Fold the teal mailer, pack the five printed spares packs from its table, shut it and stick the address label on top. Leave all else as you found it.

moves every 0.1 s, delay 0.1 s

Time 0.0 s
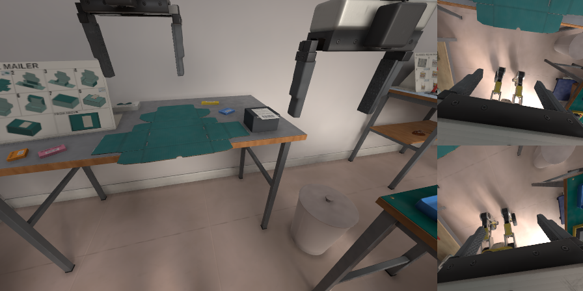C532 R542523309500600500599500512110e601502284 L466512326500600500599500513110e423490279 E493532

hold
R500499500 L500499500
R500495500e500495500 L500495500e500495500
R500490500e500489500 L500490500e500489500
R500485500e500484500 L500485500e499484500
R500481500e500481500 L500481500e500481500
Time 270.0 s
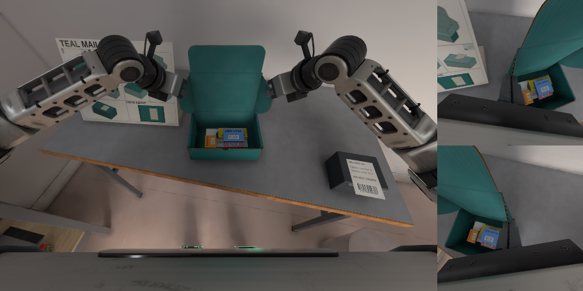C556 R537581353474577558592501539002e602567277 L471581353528577558591498458002e395555284 E500556

R493501498500516499500 L507500498500483501500
R493501499500516500500 L508500498500483501500
R493501499500517499500 L508500498500483501500
R492501500500517499500 L508500499500483500500
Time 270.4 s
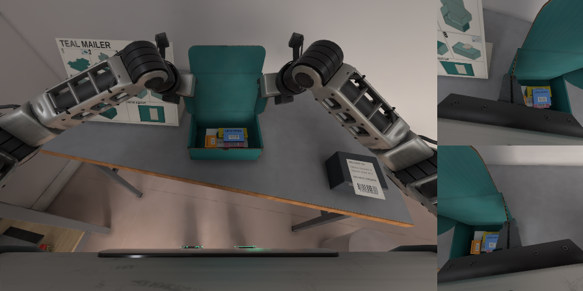C556 R534581352490577563599501515002e595570281 L474581352511576564599500483002e403557289 E500556

R492501500500516499500 L507500499500484500500
R494500500500513500500 L506500500500488501500
R496500499500509500500 L505500500500491501500
hold
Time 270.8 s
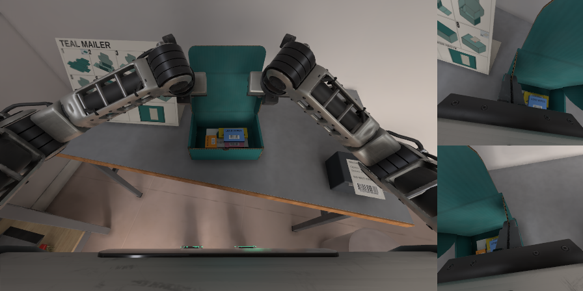C556 R532581352505577564600500492002e585572285 L477581352497576565600500505002e412559294 E500556

hold
hold
R499501499501500500500 L500501499500500500500
R499502497503500500500 L500502497502500500500
R499502496504499500500 L500502496504500500500
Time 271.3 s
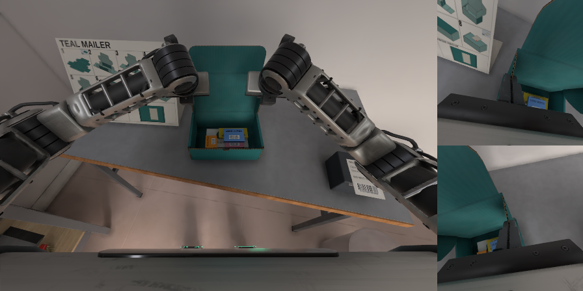C556 R531581351507576564599500490002e584572286 L477581352495576565600500508002e414560294 E500556

R499503495504499500500 L500503496504500500500
R499503495504500500500 L500503496504500500500
R499503496504500500500 L500503496504500500500
R499503496504499500500 L500503496503500500500
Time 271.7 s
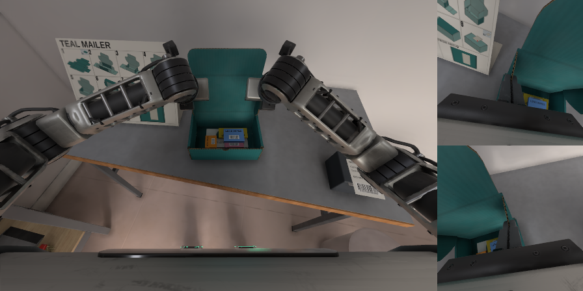C556 R531582350507572569599500489002e586574283 L477582350495571570600500508002e413562293 E500556

R499503496504499499500 L500503496503500500500e496500498
R499503496504499499500 L500503496503501500500
R499503496504499500500 L500503496503501500500
R499504496504499500500 L501503496504500500500
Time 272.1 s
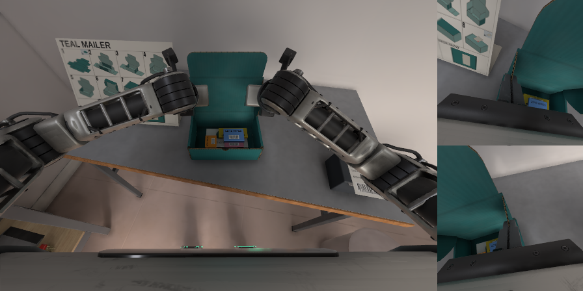C556 R531583348507567574599501490002e587576281 L477583348495566575600499507002e411562292 E500556

R499504496504500500500 L501503496504500500500
R498504496504500500500 L501503496504500500500
R498504496504499499500 L500503496503500500500
R499504496504499499500 L500503496503500500500
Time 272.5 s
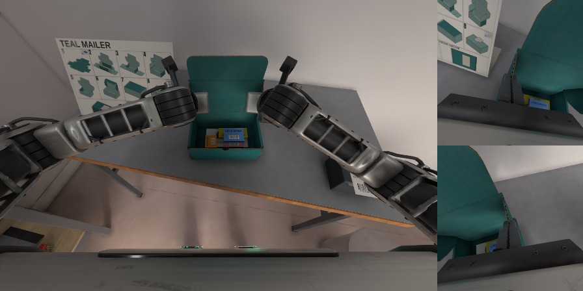C556 R531584346507562578599502489002e589577278 L477584347495561579600499508002e410564290 E500556

R499504496504499500500e506500495 L500504496504501500500
R499503496504499500500 L500503497503501500500
hold
L501501500
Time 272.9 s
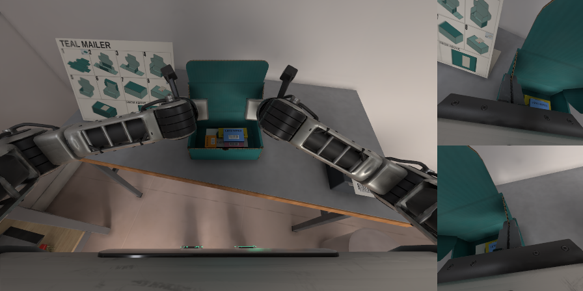C556 R531585344507557582599502490002e591578276 L477585345495556583600498507002e409566288 E500556

hold
hold
R499505496506500499500 L500505496505500500500
R499509491512500499500 L500509491512500500500
R499511489515499499500 L499512488514500499500
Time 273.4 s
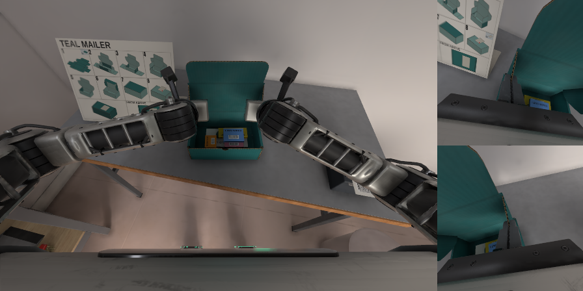C556 R531586344507554584599503490002e591579274 L477586344495553585600498507002e409566287 E500556

R499511490514499499500 L499512489514500499500
R500512491514499499500 L499513490514500500500e497510489
R500512491514499499500 L500513491514501500500
R501513491514499499500 L500514491514501500500
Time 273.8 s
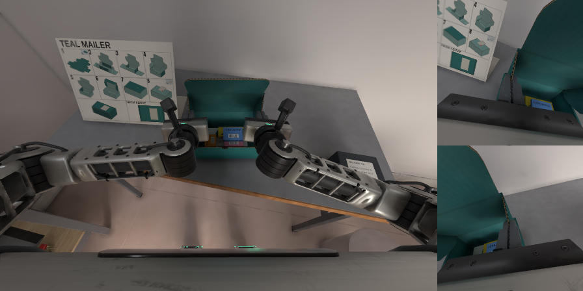C556 R531590339507534594600504491002e595582265 L476590340495533594600496506002e407572282 E500556

R501513492514499498500 L500514492514501500500
R501514493514499498500e502503489 L500515493514501501500
R501513494513499498500 L500515493513501501500
R501511495510499499500 L500513494510501501500
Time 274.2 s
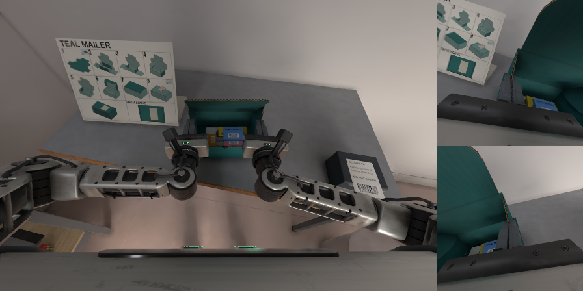C556 R531596336505512599600505494002e596584258 L476596336497512599600496504002e408576277 E500556

R501508497507500499500 L500510496507501500500
R500504499503500499500 L500506498
L500504499500500500500
hold
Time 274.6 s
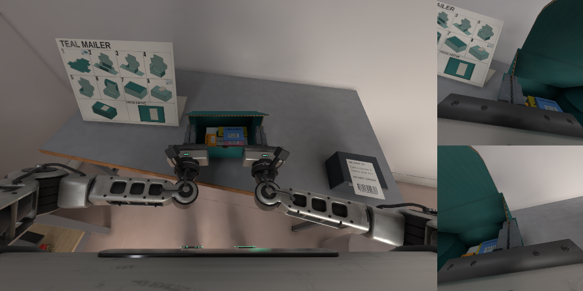C556 R531600334504499600600504496002e596585256 L476599335498499600600496502002e409579275 E500556

hold
L499502499499500500518
L497502499
hold
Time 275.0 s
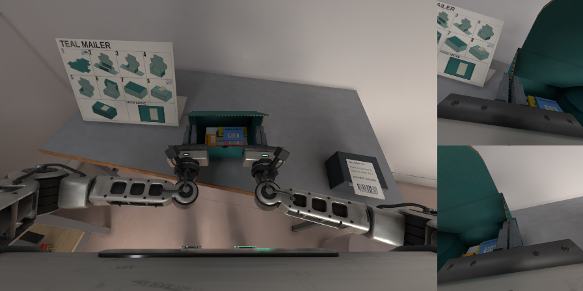C556 R531600334504500600600504496002e596585256 L476600334498499600600496502020e409579275 E500556

L499499500499501500500
L499499495499502501500e495496501
L498499487498504502500
L496498479496507503500
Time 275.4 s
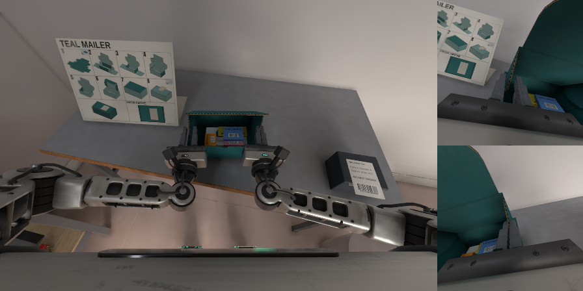C556 R531599334504500600600504496002e596585256 L475600333500501600600497500020e407578275 E500556

L493496476495510503495
L490492482494512503500
L489489490493513502496
L489487494492514502500e465463493
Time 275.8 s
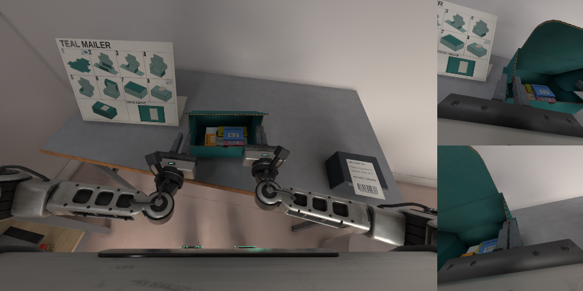C556 R531599334504500600600504496002e596585256 L472597324515509598599501485011e397572271 E500556

L488486495492515502497
L488486495492515503500
L489487495492514503500
L493485497492514504500
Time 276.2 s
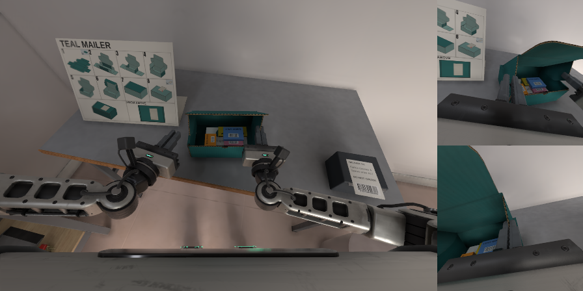C556 R531599334504500600600504496002e596585256 L467591322535522591593501464006e383556266 E500556

L497482499491513505500
L500479501491513506500
L503479502491513507503
L504478503491512507503
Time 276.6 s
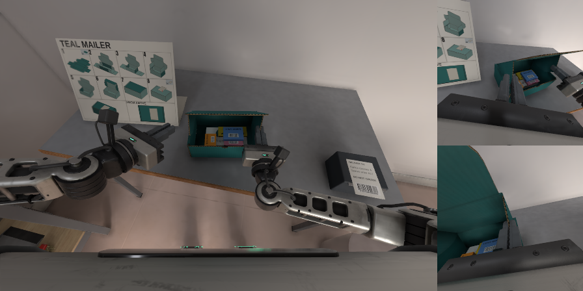C556 R531599334504500600600504496002e596585256 L466583322549536579584502446006e374541259 E500556

L504478503491512507497
L503478502491512507500
Re499501500 L503478502491512507500e501469504
L504479502491511507500
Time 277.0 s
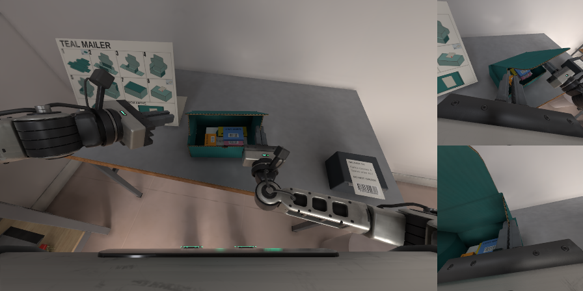C556 R531599334504500600600504496002e596585256 L468574323558551564573503432008e373530258 E500556

L506480503491510507500
L514486502492508506500e512471522
L523493503494505506500
L529499504494503506500
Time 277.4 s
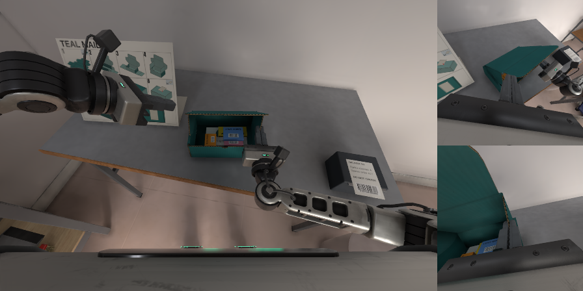C556 R531600334504500600600504496002e596586256 L472567324560563549563500423000e376518263 E500556

L533500504495502506500
L533500504495501506500
L533501504495501506500e536481534
L532502504496500505500
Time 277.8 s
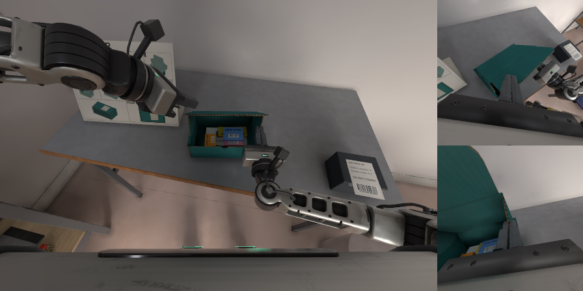C556 R531600334504500600600503496002e596585256 L486567326555572542561500421000e387510280 E500556

L531502504497500505500
L531504505497499504500
L531508505498498502500
L525509504499498501500
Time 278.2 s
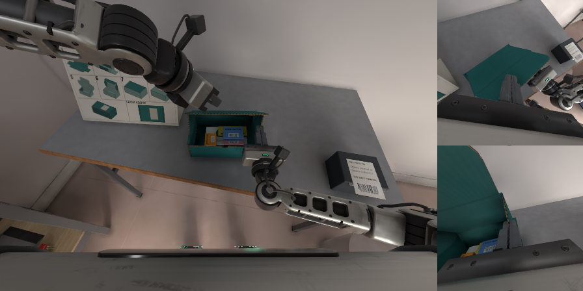C556 R531599334504500600600503496002e596585256 L499568328549578539562500421000e403504292 E500556

L518508503499499501500e522500512
L510505502
hold
hold
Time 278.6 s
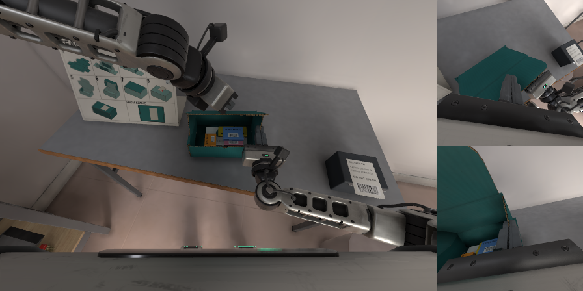C556 R531599334504500600600503496002e596585256 L506571329548579539563500422000e412504298 E500556

hold
hold
L501501500500499500500
L501503498
L501505497500499500500
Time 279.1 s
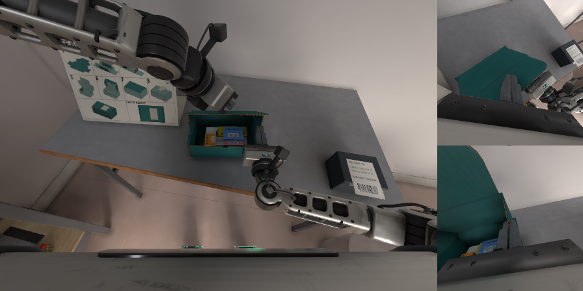C556 R531599334504500600600503496002e596585256 L506571329548579539563500423000e413504298 E500556

L500505497500499500500
L500505496500499500500
L500504496500499500500
L501504495500499500500
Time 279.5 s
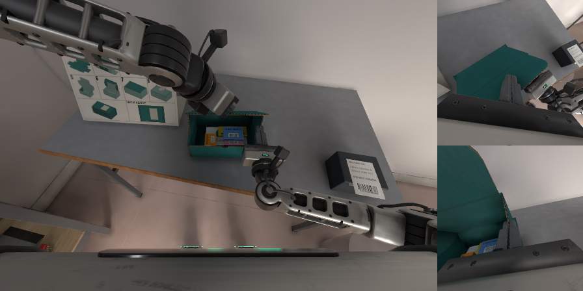C556 R531599334504500600600503496002e596585256 L506573327547579540565500424000e413506299 E500556

L501504495500499500500
L501505495500499500500
L500505496500499500500
L500506496
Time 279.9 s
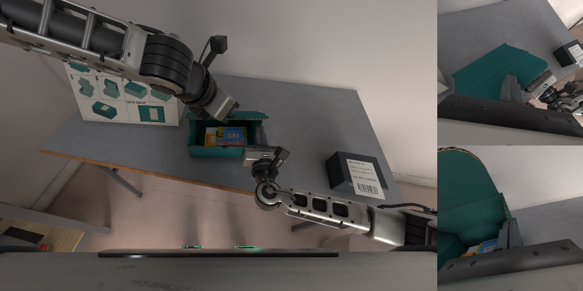C556 R531599334504500600600504496002e596585256 L506574326546578541566501425000e413507299 E500556

L500506496499499500500
L500507495499498499500
L500507496500498499500
L500508496
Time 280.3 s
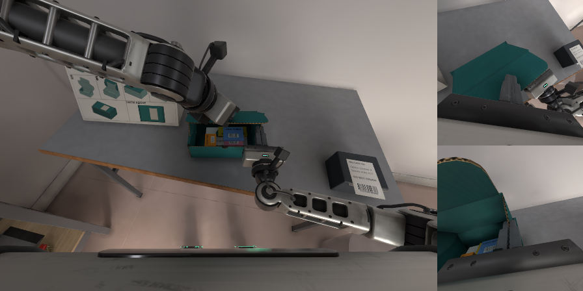C556 R531599334504499600600504496002e596585256 L506576325546578543568500426000e413509300 E500556

L500508496500499500500
L500509496500498500500
L500509496500498499500
L500509496501498499500e503506502
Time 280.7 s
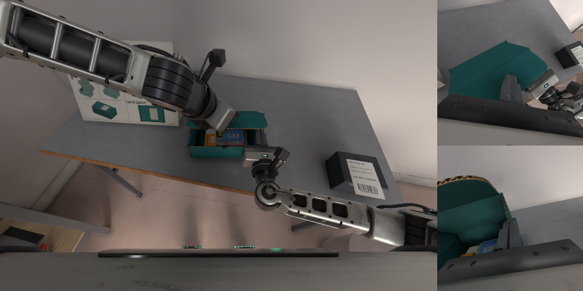C556 R531600334504499600600504496002e596585256 L506578324546577545570500428000e414511301 E500556

L501508497501498499500
L501508497500498499500
L501508497500498499500
L500509497501497499500
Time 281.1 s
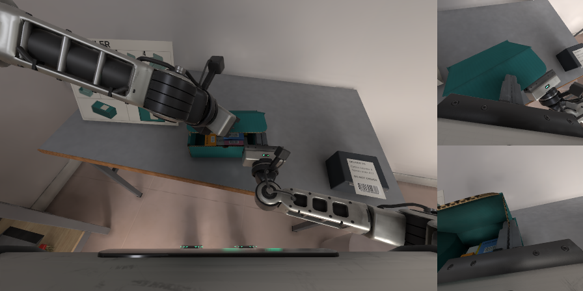C556 R531599334504499600600504496002e596585256 L507580323546575548572500431000e414513301 E500556

L500508498501497499500
L500508498501497498500
L501508498501497498500
L501508499501497498500
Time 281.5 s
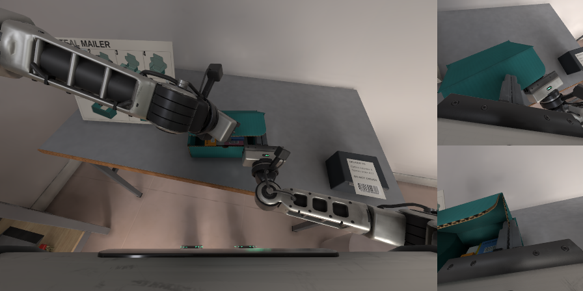C556 R531599334504499600600504496002e596585256 L507582323545572552575501434000e415518302 E500556

L501508499501497498500
L500508500501497498500
L500508500501497498500
L500509500501496499500
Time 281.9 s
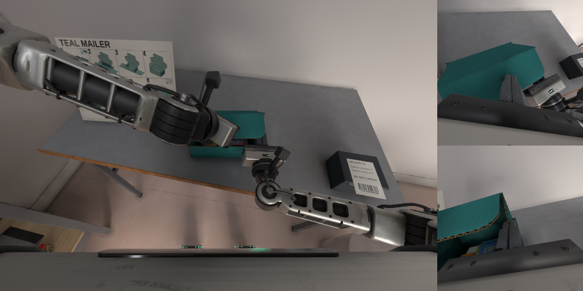C556 R531599334504499600600504496002e596585256 L507584323545569557578500438000e415522303 E500556

L500509500501496499500
L500508500500497499500
hold
hold
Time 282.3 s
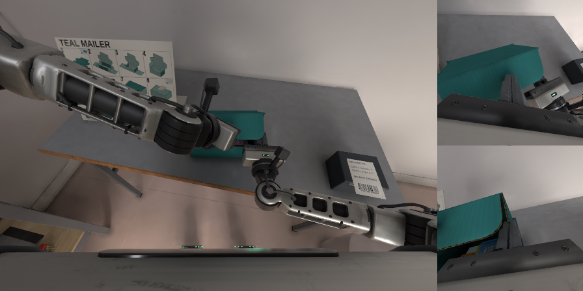C556 R531599334504499600600504496002e596585256 L507586323543566561581501442000e417526304 E500556

hold
R502500500499500500518
R503500501
hold
R501501500
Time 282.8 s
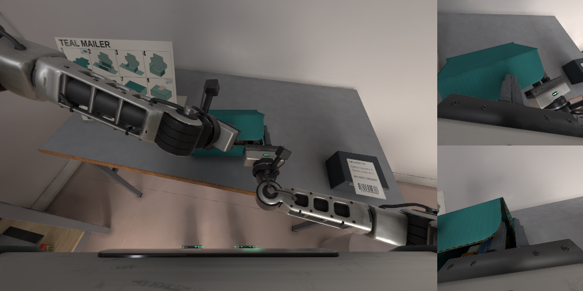C556 R532599334504499600600504496020e597585256 L507587323543566561582500442000e417526304 E500556

hold
hold
hold
R501501492
R504501484
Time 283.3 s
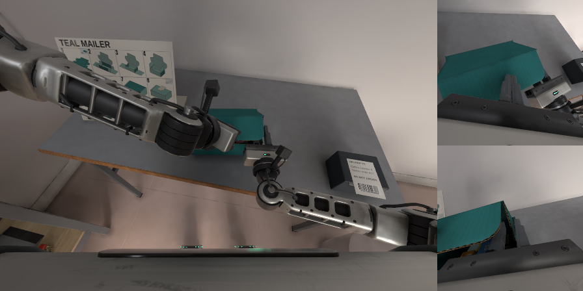C556 R532599334504500600600504496020e597585256 L507587323543567561582500442000e417526304 E500556

R511500480497500499500
R519498482495499499500e521483489
R528496489493498498500
R534495497490498498504
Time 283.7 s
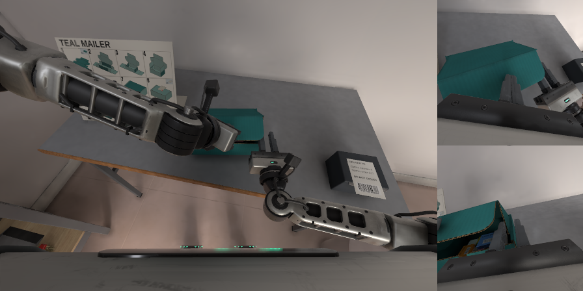C556 R537599327504504600600503496020e602582252 L507587323543567561582500442000e417527304 E500556

R533495504488498498500
R528495510487498499500
R518496518485499499500
R510498524483500500500
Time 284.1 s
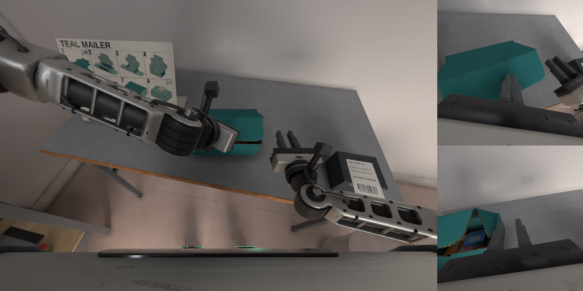C556 R550597328501520598600500499024e615568249 L507588323543567561582500442000e417527304 E500556

R506499527482500500500e502486522
R506500527481500500504
R505500527481500500500
R504500527481500500504
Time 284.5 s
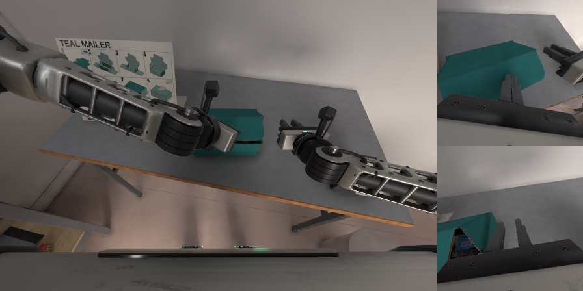C556 R554596339501545590600499500027e617561257 L507588323543567561582500442000e417527304 E500556

R502499527481501501500
R499500528481501501505
R491500529481500500500
R484501530481500500506
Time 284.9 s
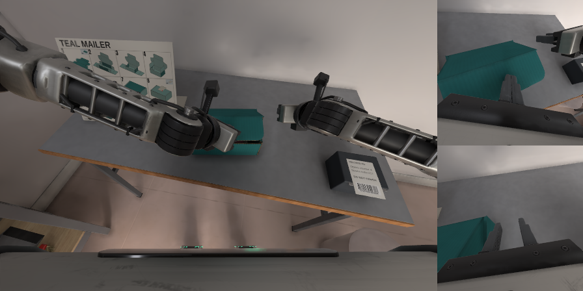C556 R555595351501567574600499499036e613558269 L507587323543567561582500442000e417527304 E500556

R480501530482500501500e468495542
R480502530482500501506
R480502530482500500500
R478502528482500500504
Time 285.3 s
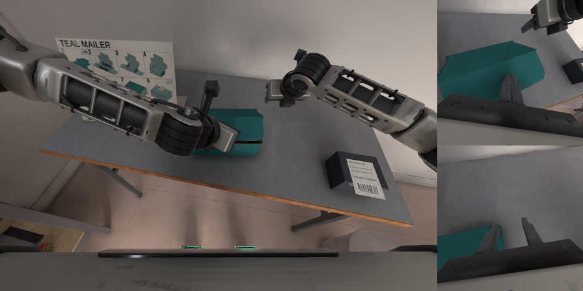C556 R547596364501585553600500499048e600557286 L507588323543567561582500442000e417527304 E500556

R473503522485500500500
R469504514488500500500
R466506506491500500500
R463508502493501500505
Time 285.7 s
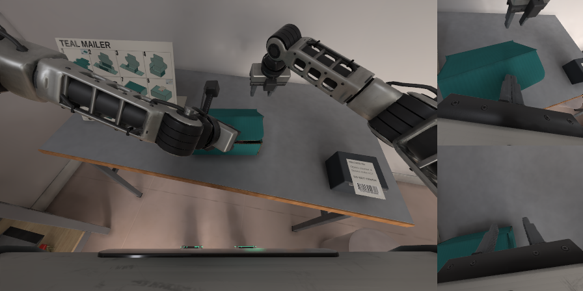C556 R536597373500595532600500500052e581553300 L507588323543567561582500442000e417527304 E500556

R461509501494501500500
R461509501494500500503
R462510500494500500500
R464513499493500500500
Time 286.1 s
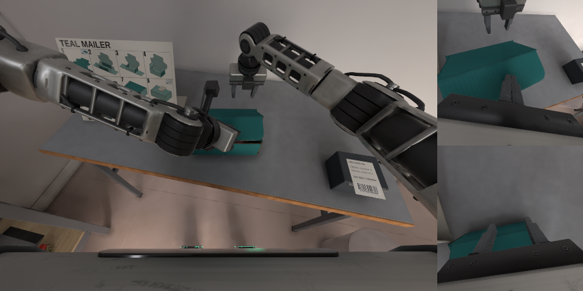C556 R519601374501597522600500499060e563552305 L507588323543567561582500442000e417527304 E500556

R471519496493500500500
R479525493494500500500
R488524492496500500500
R493518493498500500500
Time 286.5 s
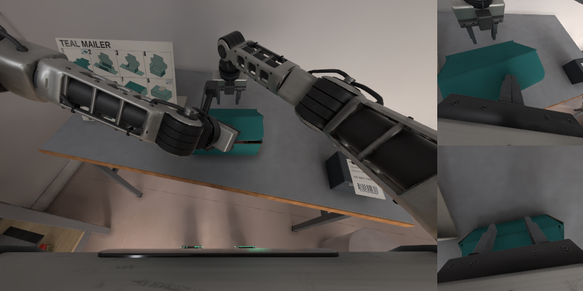C556 R507609372501599512600499499060e546551305 L507588323543567561582500442000e417527304 E500556

R497509496
hold
hold
R501501500 L500501501
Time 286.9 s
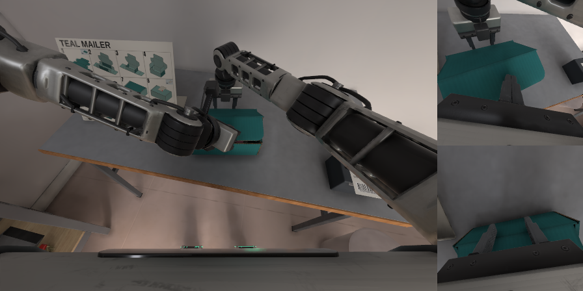C556 R505613370501599510600499499060e544552304 L507588323543567561582500442000e417527304 E500556

R500501499 L500503502502499498500
R500500498 L499504503505497497500
L499505503506497496500
L499505504506497496500
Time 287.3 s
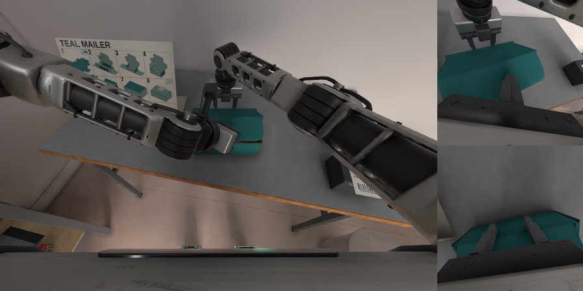C556 R505613369501599511600499499060e545553304 L507588323543564564583500444000e417529304 E500556

L499505505506496496500
L500504506506496497500e504512500
L499504506506496497500
L499504506506496496500
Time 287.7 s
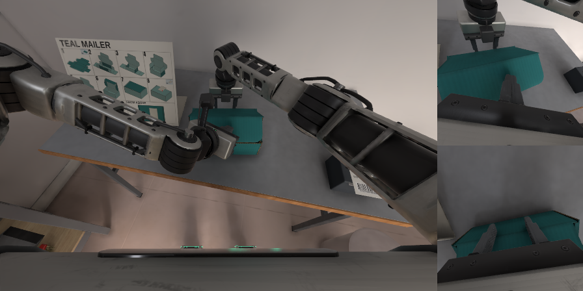C556 R505613369501599511600499499060e545553304 L507590324544556571585500447000e417536303 E500556

L499505506507495496500
L499504506507495497500
L500504506507495497500
L500504507506495497500e507511500
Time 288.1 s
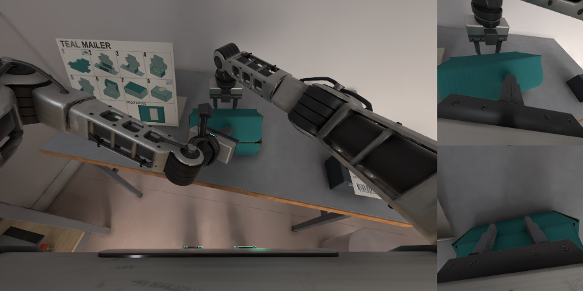C556 R505614369501599511600499499060e545553304 L506592326542547578588500452000e418542303 E500556

L499504506506496497500
L499504506506497497500
L500504506506496497500
L500505506506496497500
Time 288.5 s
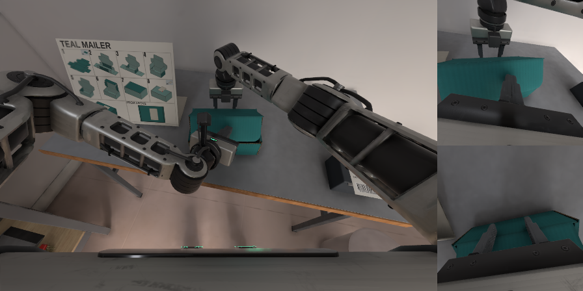C556 R505614369501599511600499499060e545553304 L506593327540538584590500457000e420547302 E500556

L499505505506496498500
L499504505506497498500
L499503504504498498500
hold
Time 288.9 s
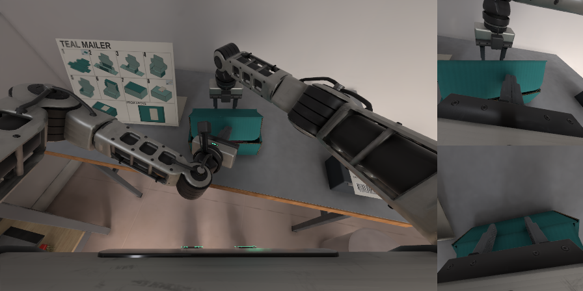C556 R505614369501599511600499499060e545553304 L506595329537529588592500462000e423552301 E500556

hold
hold
L499502503501500500500
hold
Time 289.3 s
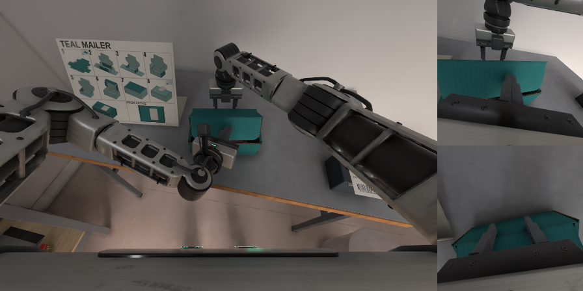C556 R505614369501599511600499499060e545553304 L506595329537527589592500462000e423553301 E500556

L499503503502500499500
L500504503
L500506502502499500500e504502501
L499506501502499500500
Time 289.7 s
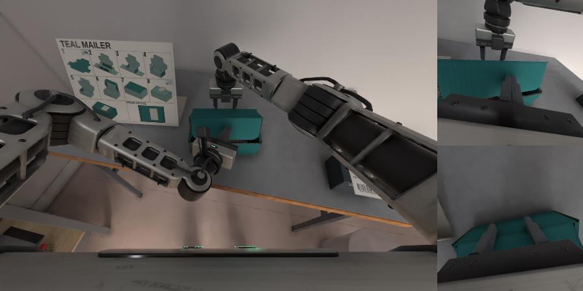C556 R505614369501599511600499499060e545553304 L506596330537524589592499462000e423554301 E500556

L499505501502499499500
L500506501502499499500
L500506501502499499500
L500507500
